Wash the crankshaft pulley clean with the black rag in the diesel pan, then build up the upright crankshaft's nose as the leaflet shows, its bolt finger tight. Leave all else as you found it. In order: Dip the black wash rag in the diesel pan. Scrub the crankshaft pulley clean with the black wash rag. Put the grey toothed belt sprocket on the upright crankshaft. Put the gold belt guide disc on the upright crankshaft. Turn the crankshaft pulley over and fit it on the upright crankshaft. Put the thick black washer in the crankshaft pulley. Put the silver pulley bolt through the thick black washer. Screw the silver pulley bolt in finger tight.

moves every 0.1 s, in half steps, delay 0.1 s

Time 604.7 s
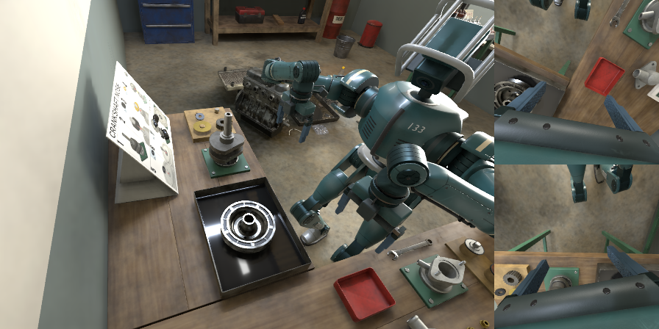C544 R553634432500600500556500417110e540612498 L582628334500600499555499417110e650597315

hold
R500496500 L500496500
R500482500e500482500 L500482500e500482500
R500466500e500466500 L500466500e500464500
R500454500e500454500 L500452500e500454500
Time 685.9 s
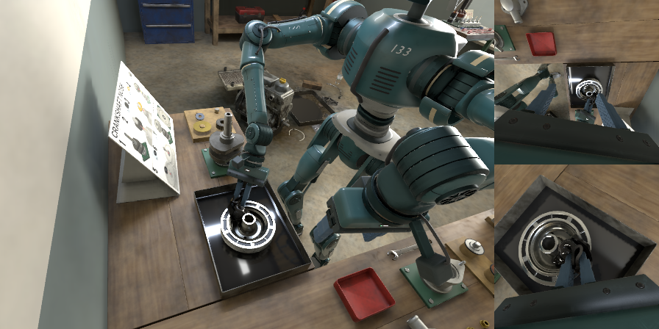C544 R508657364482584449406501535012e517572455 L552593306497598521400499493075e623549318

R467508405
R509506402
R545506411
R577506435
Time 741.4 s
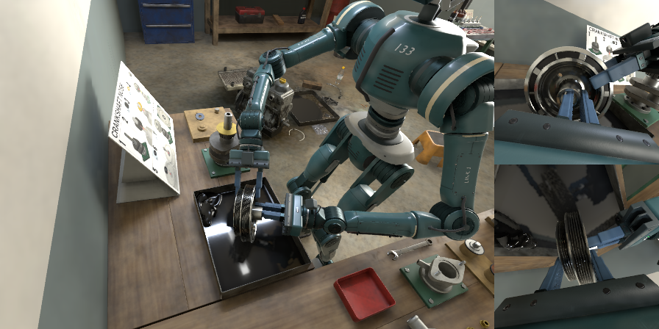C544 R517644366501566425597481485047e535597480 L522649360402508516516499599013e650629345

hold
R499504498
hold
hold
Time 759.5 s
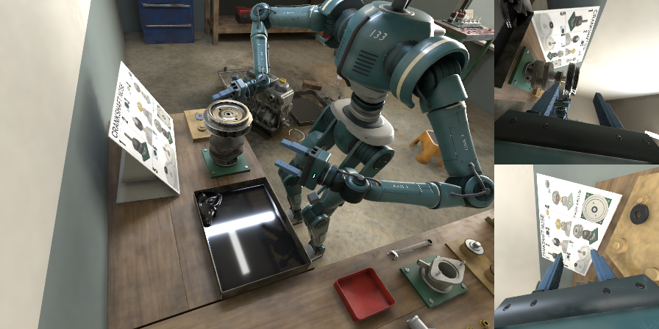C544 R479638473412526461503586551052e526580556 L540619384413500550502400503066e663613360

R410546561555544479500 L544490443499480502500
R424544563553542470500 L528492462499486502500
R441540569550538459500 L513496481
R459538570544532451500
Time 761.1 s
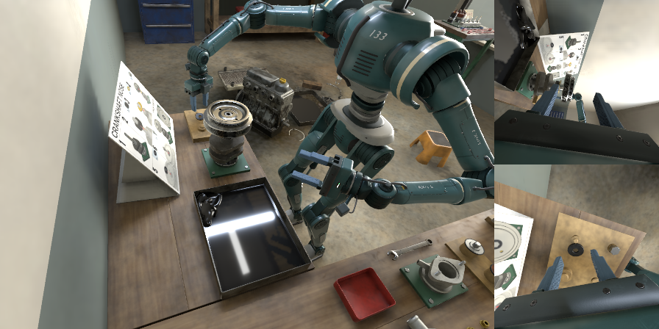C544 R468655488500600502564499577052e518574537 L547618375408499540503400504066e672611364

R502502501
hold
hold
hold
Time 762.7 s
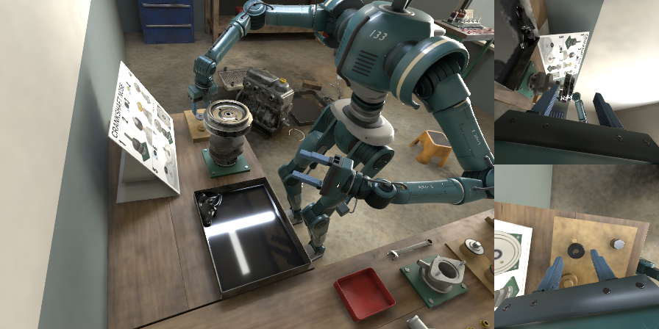C544 R470659486485597521579499561052e517573531 L547618375408499540503400504066e672611364

R497528503512514511500
R497530505
R496526507
R497520505500498500460
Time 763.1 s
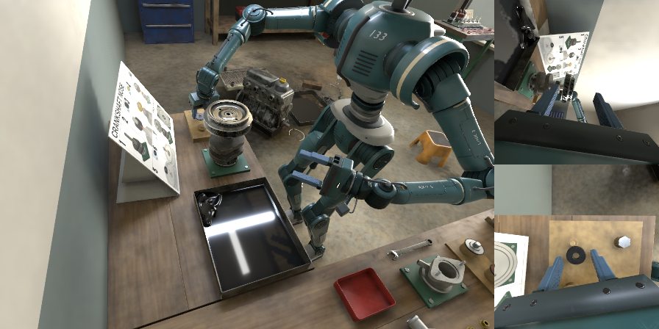C544 R469665487482594527583500556052e517577527 L547618375408499540502400504066e672611364

R497512503500500500460
R499504502500500500460
R500498500500500500460
R500498500500500500490
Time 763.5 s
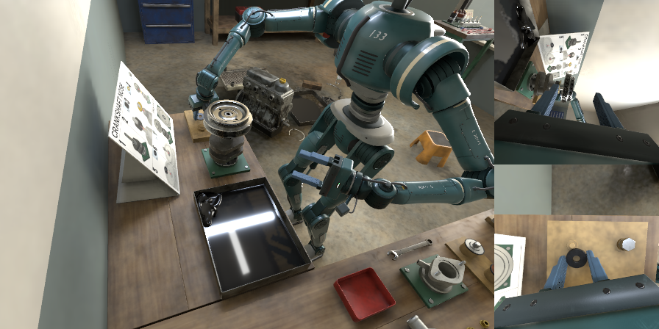C544 R469666488482594527583500556037e517578527 L547618375408499540502400504066e672611364

R498500499500500500490
R498500499500500500490
hold
hold
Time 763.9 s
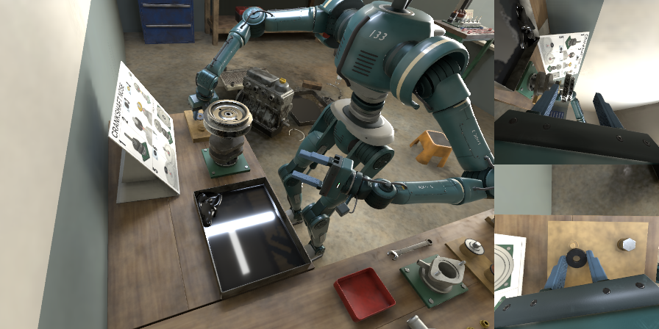C544 R468666488482594527583500556036e517578526 L547618375408499540503400504066e672611364

hold
hold
R503486497
R506472493496500499500
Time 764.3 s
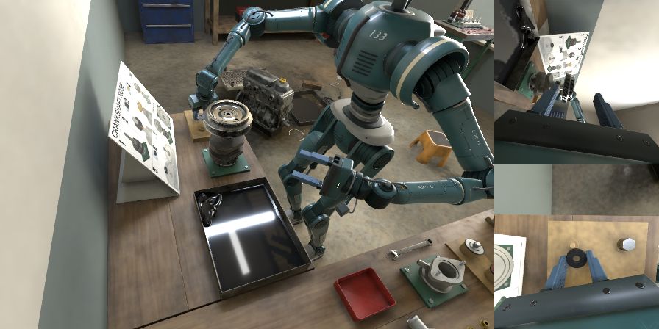C544 R469665487482594527583500556036e517577527 L547618375408499540502400504066e672611364

R506460491487500493500
R506454493479500484500e502472533
R503448495472500480500
R504446493470502480500
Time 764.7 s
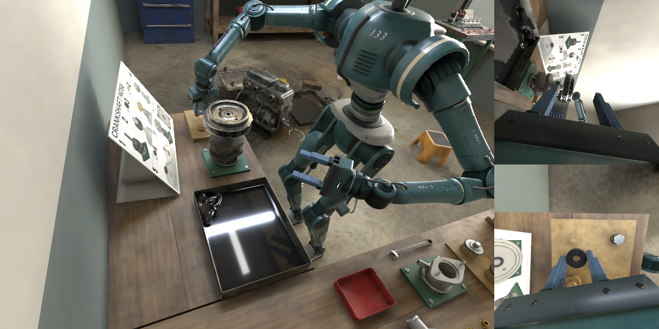C544 R470655486491599514583500556036e517572533 L547618375408499540503400504066e672610365

R507434487475508485500
R511416480482512489500
R517406473491516494500
R518400470497520497500e500452500
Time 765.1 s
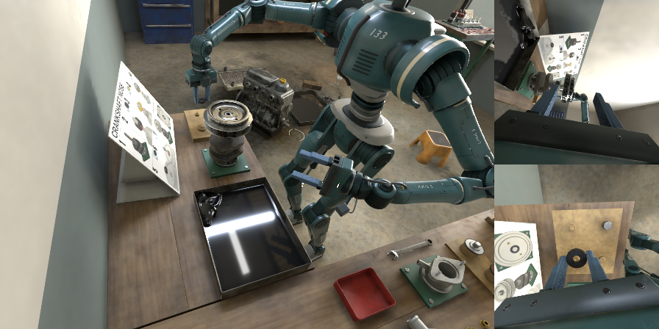C544 R472639482499600500587500549036e518566539 L547618375408499540503400504066e672611365

R520400464501522498500e501446490
R524406457501522498500
R528418441500522500500
R533436430500522500500
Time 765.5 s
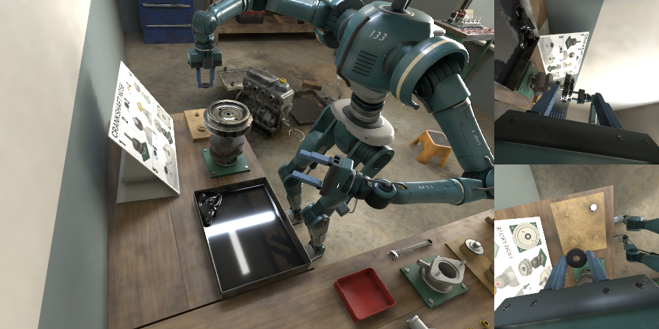C544 R477618473500600500594500534036e518556536 L547618375408499540503400504066e672611364

R539458413500520500500
R544480404500516500500e495482431
R545494398500514500500e499488425
R543502399500514500500e502494420
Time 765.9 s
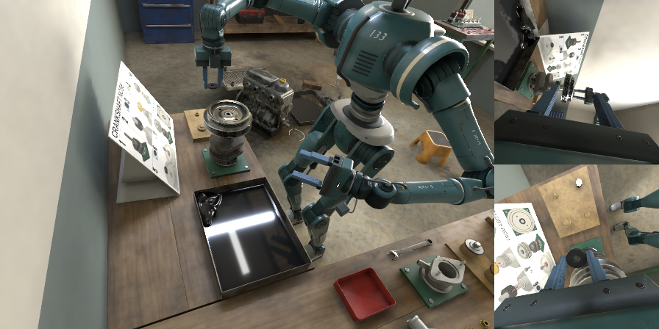C544 R486612453500600501598500521036e517552522 L547618375408499540503400504066e672611364

R543504398500512500500
R541504399500512500500
R542506401498512499500
R542506412498512499500
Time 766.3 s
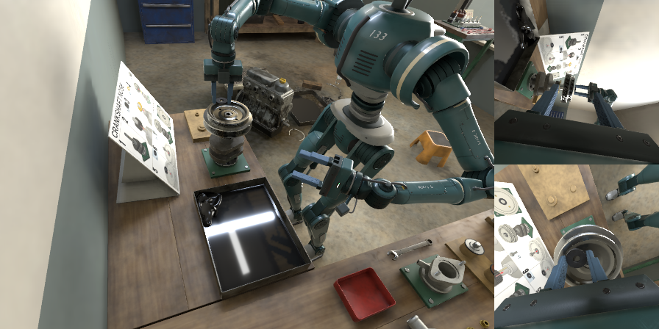C544 R495614431500600501599499512036e520554503 L547618375408499540503400504066e672611364

R533504438
R519502466500504500500e512496470
R508500484
R504500491499502502500
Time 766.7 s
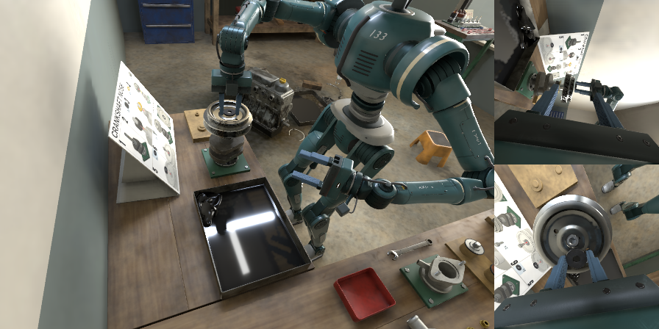C544 R500614422500600501600499508036e522554494 L547618375408499540502400504066e672611364

R502500494
R501500496
hold
hold
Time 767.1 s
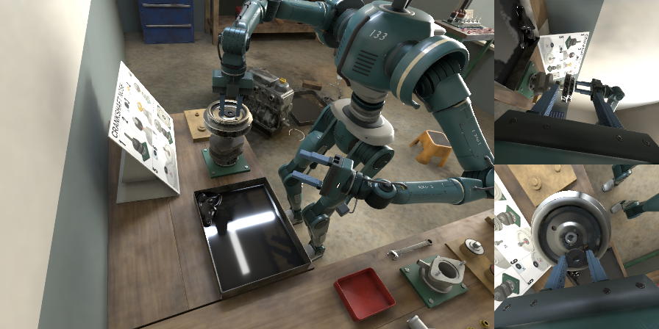C544 R501614421500600500600500507036e523554493 L547618375408499540503400504066e672611364

hold
R496500514
R493502527
R493504535
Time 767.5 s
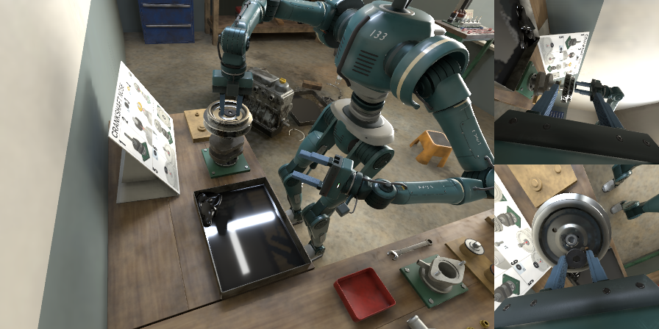C544 R500614424500600500600500507036e521554496 L547618375408499540503400504066e672611364

R495506536501500498500
R496512524
R497516510
R499516504
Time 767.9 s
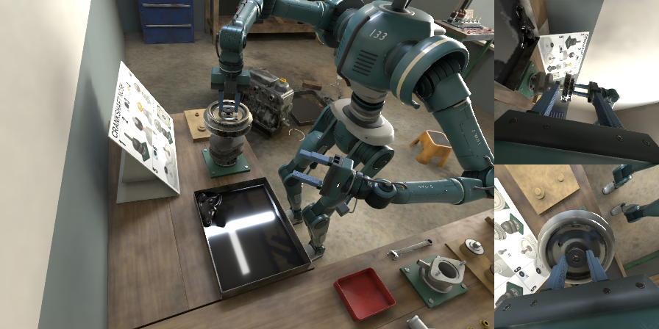C544 R499617429501600501600499507036e520555501 L547618375408499540503400504066e672611364

R499510502
hold
R500502500
hold
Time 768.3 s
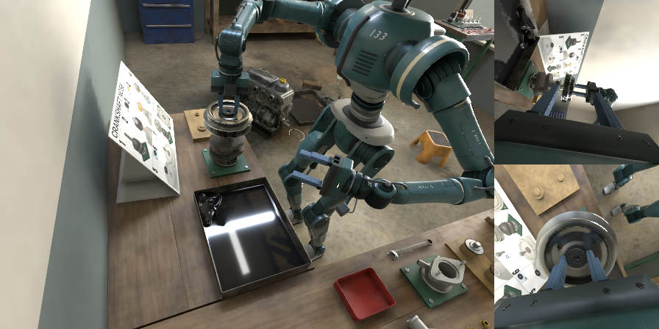C544 R499618429501600501600499507036e520556501 L547618375408499540503400504066e672611364

hold
R500498500500500500514
R500498500500500500510
hold
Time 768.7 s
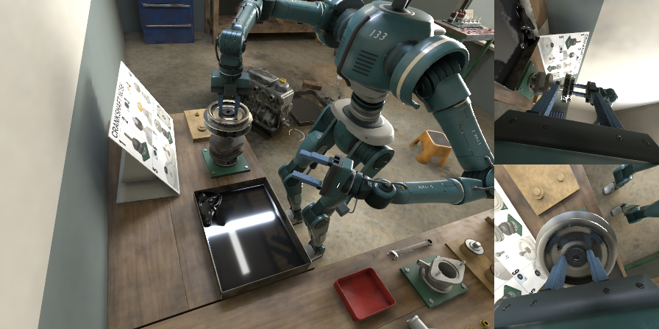C544 R499618429501600501600499507046e520556501 L547618375408499540503400504066e672611364

hold
R500498500
R500486500
R499472504500498500488
R494464530500484500500
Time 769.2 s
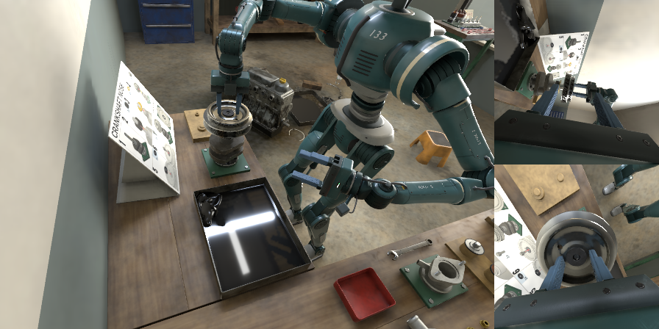C544 R499616429500600501600499508042e520554502 L547618375408499540503400504066e672611364

R491468558500468500500e493474560
R487488581500456500500
R486506595500448500500
R485518599500444500500
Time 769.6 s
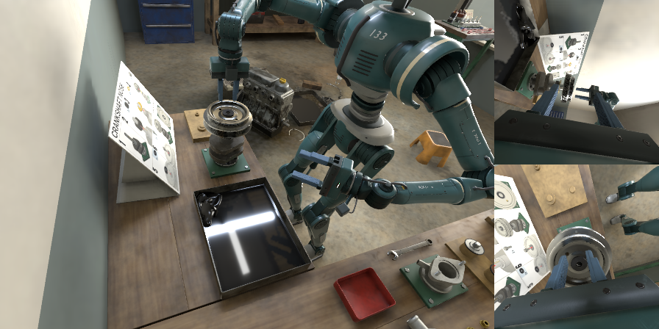C544 R497612442500600501594500533034e517552518 L547618375408499540503400504066e672611364

R485520599500444500500
R487528600500444500500e506512588
R488538596500446500500
R488548588501452498500
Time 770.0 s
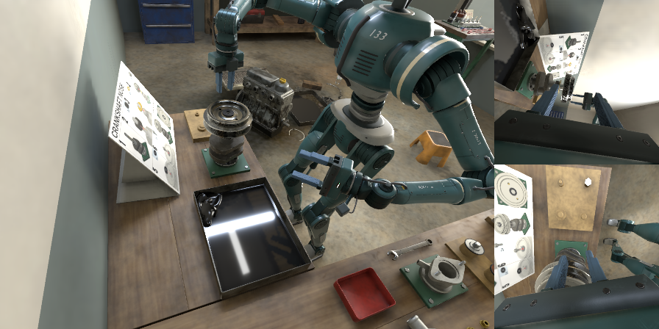C544 R494617464499600500573501568034e519555538 L547618375408499540503400504066e672611364

R487560581501456498500
R489568576502460501500
R489574574502462501500
R488574571500462500500e518526548
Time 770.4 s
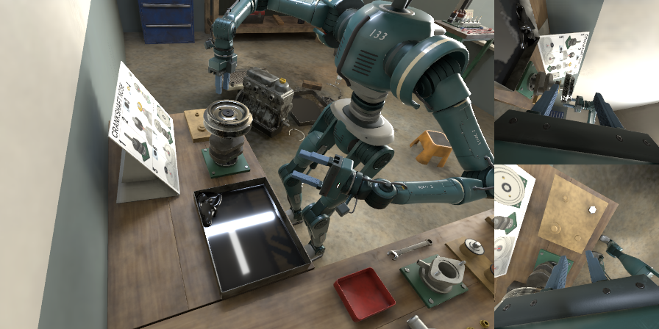C544 R491630481500600500548500588034e522563550 L547618375408499540503400504066e672611364

R484574570500464500500e518522542
R486572571500466500500
R488566563500468500500
R493544544499476502500
